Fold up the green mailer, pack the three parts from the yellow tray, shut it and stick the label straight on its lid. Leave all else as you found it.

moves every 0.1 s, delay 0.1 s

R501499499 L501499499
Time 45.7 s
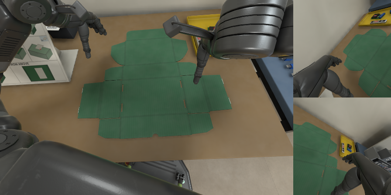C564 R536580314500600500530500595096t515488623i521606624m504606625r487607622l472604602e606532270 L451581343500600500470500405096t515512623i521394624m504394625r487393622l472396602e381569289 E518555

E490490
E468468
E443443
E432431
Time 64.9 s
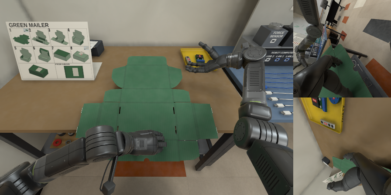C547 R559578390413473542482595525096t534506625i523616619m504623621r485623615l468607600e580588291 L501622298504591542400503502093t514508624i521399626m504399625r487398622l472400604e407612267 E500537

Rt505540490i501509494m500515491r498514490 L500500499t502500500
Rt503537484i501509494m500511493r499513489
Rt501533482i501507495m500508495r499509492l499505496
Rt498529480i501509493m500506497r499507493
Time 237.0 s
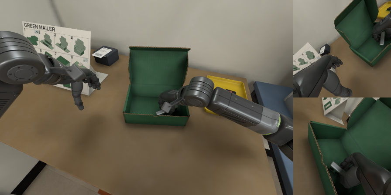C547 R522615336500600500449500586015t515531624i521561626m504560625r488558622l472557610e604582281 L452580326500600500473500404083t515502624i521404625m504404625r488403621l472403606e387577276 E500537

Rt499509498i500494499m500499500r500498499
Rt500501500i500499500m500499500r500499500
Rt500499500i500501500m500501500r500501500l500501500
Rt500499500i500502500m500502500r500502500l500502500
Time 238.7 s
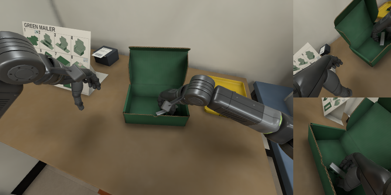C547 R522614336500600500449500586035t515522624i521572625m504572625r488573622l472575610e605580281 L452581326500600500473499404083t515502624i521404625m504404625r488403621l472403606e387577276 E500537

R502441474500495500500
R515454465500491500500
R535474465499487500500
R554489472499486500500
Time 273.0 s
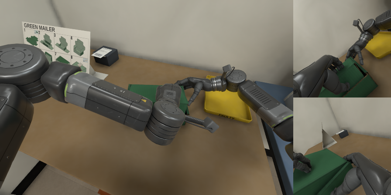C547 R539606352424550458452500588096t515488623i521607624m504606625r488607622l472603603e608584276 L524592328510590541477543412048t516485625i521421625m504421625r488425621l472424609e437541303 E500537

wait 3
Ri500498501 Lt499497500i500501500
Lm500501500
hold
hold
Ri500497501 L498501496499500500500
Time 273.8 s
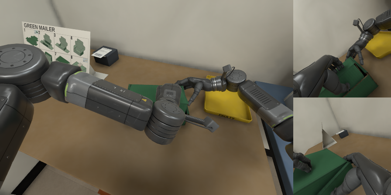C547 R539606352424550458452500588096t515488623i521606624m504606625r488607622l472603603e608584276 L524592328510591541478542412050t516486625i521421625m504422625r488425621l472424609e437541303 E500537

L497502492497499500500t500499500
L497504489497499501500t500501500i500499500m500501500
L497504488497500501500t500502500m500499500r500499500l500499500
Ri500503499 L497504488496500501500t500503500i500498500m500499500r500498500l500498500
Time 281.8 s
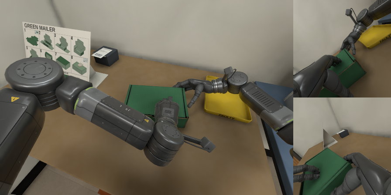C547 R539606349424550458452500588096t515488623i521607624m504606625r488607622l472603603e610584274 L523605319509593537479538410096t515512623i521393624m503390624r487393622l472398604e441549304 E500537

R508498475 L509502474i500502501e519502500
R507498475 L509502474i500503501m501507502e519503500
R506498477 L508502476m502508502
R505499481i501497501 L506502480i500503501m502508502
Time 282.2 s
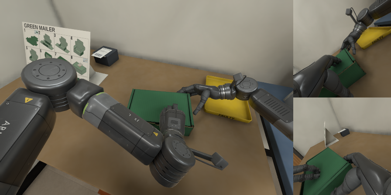C547 R543606340424550459452500588096t515488623i520607624m504606625r488607622l472603603e617584266 L526605310509593537479538410096t515512623i521393624m503390624r487393622l472398604e448550304 E500537

R504499486 L505502484i500503501m502509502e509512500
R501499492 L502502490
Li500503501m502510502
R499499499
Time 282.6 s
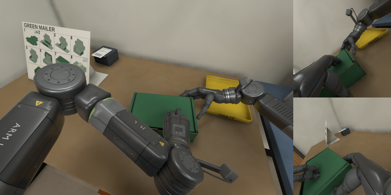C547 R545606334424550459452500588096t515488623i521606624m504606625r488607622l472603603e621583261 L528605304509593537479538410096t515512623i521394624m504391625r487393622l472398604e452553304 E500537

Lm501510502
Ri501498501 Lm501511502
Li500504501
Ri501497501 Lm501512502
Li500505501
Li500506502m501512502
Li500506502m501512502
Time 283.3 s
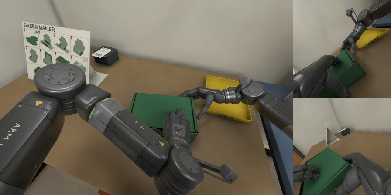C547 R545606334424550458452500588096t515488623i521605624m504606625r488607622l472603603e621583261 L528605305509592537479538410096t515512623i521396624m504392625r487393622l472398603e452553304 E500537

Ri500498500 Li500507502
Li500508502
Li500508502
Ri500496502 Li500508502m501512501l500498499
R505487502i500495502 L499490497i500508502
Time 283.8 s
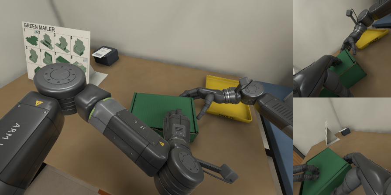C547 R545606334424550458452500588096t515488623i521605624m504606625r488607622l472603603e621583261 L528604305509592537479538410096t515512623i521398625m504394625r487393622l472398603e452553304 E500537

R516466507i500493502e504484505 L498466497497501501500i500509502m501511501
R521447511501500500500i500498501e505476507 L488451502497504501500i500505501m500503501
R517438511503501499500i500505499 L471453508497511502500i500492498m499492499
R509447515510504497500i500506498 L454465515497518503500i500489498m499490499
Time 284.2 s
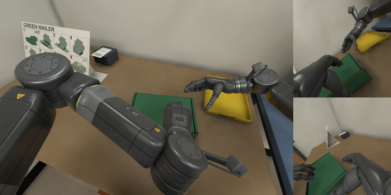C547 R551592337424550459452499588096t515488623i521600626m504606625r488607622l472603603e622578262 L525591305509594534474535410092t515512623i521406627m505403627r487393622l472396602e448546304 E500537

R503467523519508495500i500504499 L444479520496522503500i500490498e398489478
R500484529527510494500 L440487522495524503500e393497463
R500491532530511493500 L439491522495524504500e400500451
R500494530530511493500 L441490521496524504500
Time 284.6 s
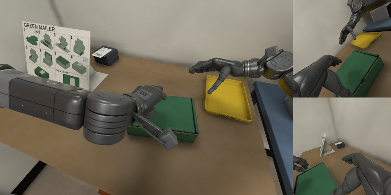C547 R553580346425562479459481589096t515488623i521604625m504606625r488607622l472603603e623573263 L507584312513596526450529418096t515512623i521395624m504394626r487393622l472396602e410541296 E500537

R500496528528511494500 L445491520496522503500
R499497527527511494500 L447491520496521503500e453497453
R499497527526510494500 L448491520496521503500
R498497527525510494500 L450491520497520503500
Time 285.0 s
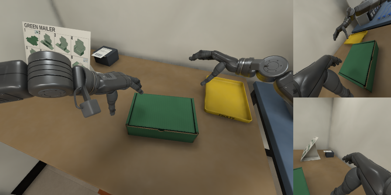C547 R554579362432570521470447579096t515488623i521606624m504606625r488607622l472603603e623575263 L481580321514598515423520439096t515512623i521395624m504394626r487393622l472396602e383541276 E500537

R499497528526510494500 L449491520496521503500
R498498529527511494500 L447492520496522503500
R498498531529511494500 L460493514497518502500
R498497531529511493500 L482497505
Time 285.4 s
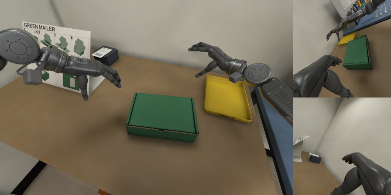C547 R554578374442563551474426562096t515488623i521606624m504606625r488607622l472603603e618582265 L463577329514599507410515460096t515512623i521395624m504394626r487393622l472396602e376544267 E500537

R500499522522509495500 L497499499
R501499510
hold
hold
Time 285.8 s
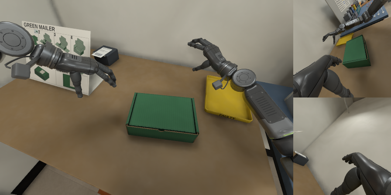C547 R554577384453549574474413541096t515488623i521606624m504606625r488607622l472603603e608595268 L458577330513599505407514467096t515512623i521395624m504394626r487393622l472396602e376545267 E500537

hold
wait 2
R501500499
L501500499
hold
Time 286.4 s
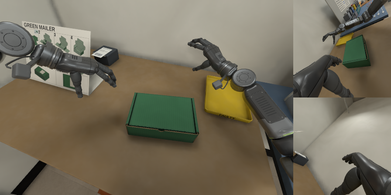C547 R555577384453549574474413541096t515488623i521606624m504606625r488607622l472603603e608595269 L458577330513599505407514467096t515512623i521395624m504394626r487393622l472396602e376545267 E500537

hold
hold
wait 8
Re503495500
Re508489500
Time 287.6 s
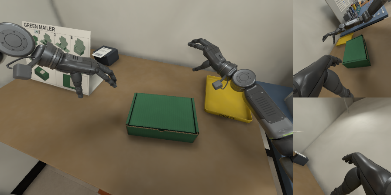C547 R554577384453549574474413541096t515488623i521606624m504606625r488607622l472603603e608596269 L459577330513599505407514467096t515512623i521395624m504394626r487393622l472396602e376545267 E500537

Re510486500
Re509486501
Re508487501
Re507489501
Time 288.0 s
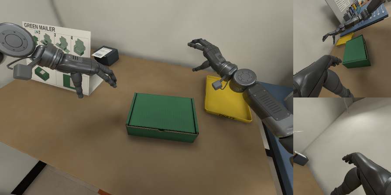C547 R554577384453549574474413541096t515488623i521606624m504606625r488607622l472603603e611591269 L458577330513599505407514467096t515512623i521395624m504394626r487393622l472396602e376545267 E500537

Re505490501
Re504491501 L500498499
Re504492501
hold
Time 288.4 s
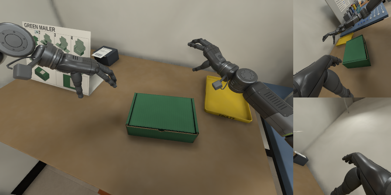C547 R554577384453549574474413541096t515488623i521606624m504606625r488607622l472603603e614586269 L458577330513599505407514467096t515512623i521395624m504394626r487393622l472396602e376545267 E500537

Re503493501
hold
hold
hold
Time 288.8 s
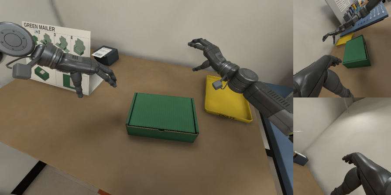C547 R555577384453549574474413541096t515488623i521606624m504606625r488607622l472603603e615584269 L458577330513599505407514467096t515512623i521395624m504394626r487393622l472396602e376545267 E500537

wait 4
R499499499
R497501500499500499500
R494504502497501499500
R493506503495502498500
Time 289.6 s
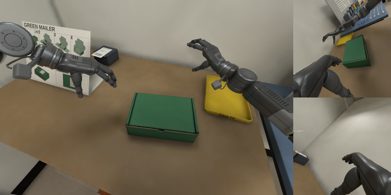C547 R554578384453550573473413542096t515488623i521606624m504606625r488607622l472603603e615583269 L458577330513599505407514467096t515512623i521395624m504394626r487393622l472396602e376545267 E500537

R491509504494503498500
R491509505494503498500
R492509506495504498500
R494507507496505498500e498479511
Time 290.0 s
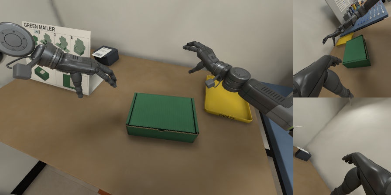C547 R550582386457557571473418550096t515488623i521606624m504606625r488607622l472603603e615578272 L458577330513599505407514467096t515512623i521395624m504394626r487393622l472396602e376545267 E500537

R496505506498506498500e499474511
R499500506500506499500e499470510
R501496505502505500500e499472509
R503493503503503501500e499473507
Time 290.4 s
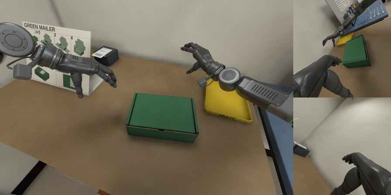C547 R550584390464559573476419554096t515488623i521606624m504606625r488607622l472603603e615569276 L458577330513599505407514467096t515512623i521395624m504394626r487393622l472396602e376545267 E500537

R503492500504501501500e500474505
R504489498505499502500e500474503
R504490496505497502500e500477502
R504489495505496502500e499479502
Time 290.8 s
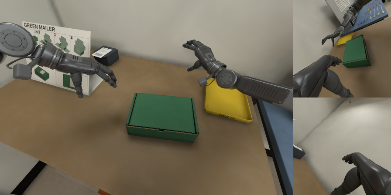C547 R551581390464553576478415548096t515488623i521606624m504606625r488607622l472603603e615558278 L458577330513599505407514467096t515512623i521395624m504394626r487393622l472396602e376545267 E500537

R503491494503496501500e500483500
R502493493502496501500e500486500
R501495494501496501500e499490501
R501496496501497501500e498493502
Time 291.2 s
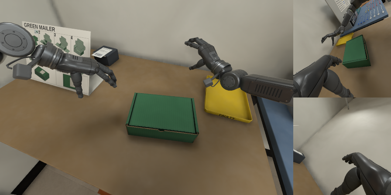C547 R552578388459550577477413544096t515488623i521606624m504606625r488607622l472603603e615551278 L458577330513599505407514467096t515512623i521395624m504394626r487393622l472396602e376545267 E500537

hold
hold
hold
hold
B501502501
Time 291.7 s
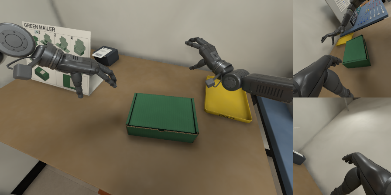C547 R552577387457548576476413542096t515488623i521606624m504606625r488607622l472603603e615549278 L458577330513599505407514467096t515512623i521395624m504394626r487393622l472396602e376545267 E500537

B505509505
B511519511
B517529518
B522538524
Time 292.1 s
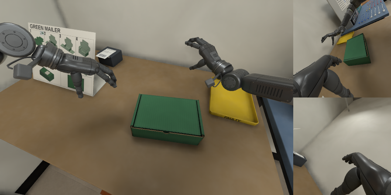C547 R551577388456548576477412542096t515488623i521606624m504606625r488607622l472603603e615549277 L458577331512599505407513467096t515512623i521395624m504394626r487393622l472396602e376545268 E500537

R496499500 B526546528
B529552531
B531555532
B532557534
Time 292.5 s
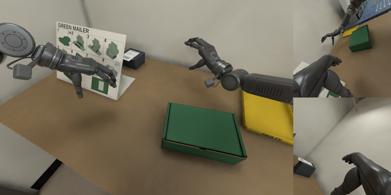C547 R551577388457549576476413542096t515488623i521606624m504606625r488607622l472603603e614549278 L458577330513599505407514467096t515512623i521395624m504394626r487393622l472396602e376545267 E500537

B531556534
B529553532
B527549529
B524541525
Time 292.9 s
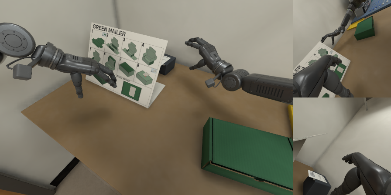C547 R552577387457549576476413542096t515488623i521606624m504606625r488607622l472603603e619549274 L459577330513599505407514467096t515512623i521395624m504394626r487393622l472396602e380545266 E500537

B519533521
B514524515
B508513508
hold
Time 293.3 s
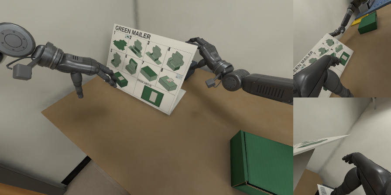C547 R552577387457549576476413542096t515488623i521606624m504606625r488607622l472603603e617549276 L459577330513599505407514467096t515512623i521395624m504394626r487393622l472396602e378545266 E500537

hold
hold
hold
hold
